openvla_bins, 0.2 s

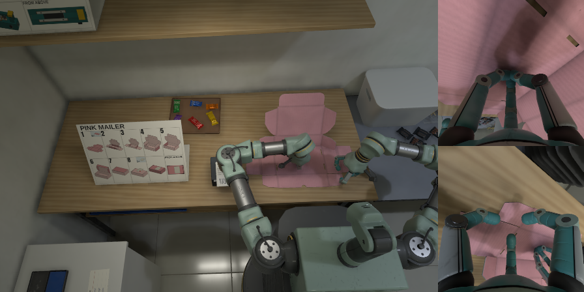R 530 125 1235, -15 56 82, -99 -7 -13, 41, tips 0 -28 133, 25 14 133, -24 15 132. L 355 69 1303, 18 31 93, -87 -40 30, 0, tips 0 5 145, 4 -4 145, -5 -3 147. Base. Camera 1192, -4 -50 -86

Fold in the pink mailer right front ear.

129 134 139 128 129 129 73 128 128 128 128 128 128 128 128 128 128 129 129 128 128 128 81 128 128 128 128 128 128 128 128 128 128 128 128
